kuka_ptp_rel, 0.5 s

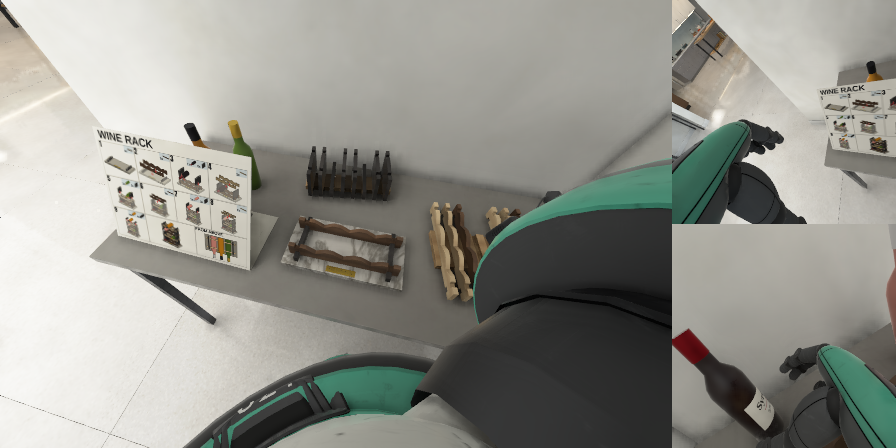R joints -22 15 40 99 -46 -82 163, 123 -720 117, 18 -90 -41, -97 -22 5, 80, tips 15 -1 125, 24 94 126, 6 94 126, -10 40 66, -21 39 59. L joints 74 54 -19 99 62 -112 20, 484 355 517, 0 0 -100, -100 0 0, 96, tips 15 12 123, 21 -106 124, 4 -106 125, -13 -107 122, -28 -104 102. Torso joints 315. Base. Head -27 50. Camera 93 -35 603, 53 -29 -80, -45 -89 3

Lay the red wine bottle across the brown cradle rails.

R: PTP_REL {A1 2.82, A2 0.01, A3 2.04, A4 -2.95, A5 -1.07, A6 1.08, A7 0.85}
R: GRIP(79.8)
L: PTP_REL {A1 -0.13, A2 0.03, A3 0.02, A4 0.09, A5 0.01, A6 0.05, A7 0.05}
